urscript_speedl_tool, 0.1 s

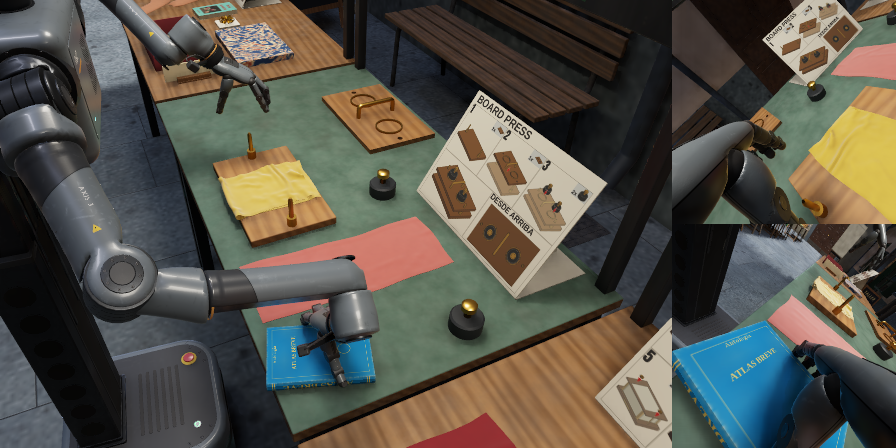R -24 886 654, 3 100 -7, -37 7 93, 96, tips 16 -32 110, 32 129 107, 6 125 112, -19 121 112. L -247 706 1298, 0 100 0, -99 0 -16, 96, tips 17 13 122, 29 -106 124, 6 -107 125, -18 -107 121. Base. Camera 899, 0 65 76, 100 1 0

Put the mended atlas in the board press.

speedl(in_tool([-0.002, 0.001, 0.011, 0.00, -0.01, -0.09]), a=5) # right
rq_move(0) # right
set_thumb([0.000, 0.000, 0.000]) # right
set_index([0.000, 0.000, 0.000]) # right
set_middle([0.000, 0.000, 0.000]) # right
set_ring([0.000, 0.000, 0.000]) # right
speedl(in_tool([0.000, 0.000, 0.000, 0.00, 0.00, 0.00]), a=5) # left
rq_move(0) # left
set_thumb([0.000, 0.000, 0.000]) # left
set_index([0.000, 0.000, 0.000]) # left
set_middle([0.000, 0.000, 0.000]) # left
set_ring([0.000, 0.000, 0.000]) # left
set_base([0.000, 0.000, 0.00])
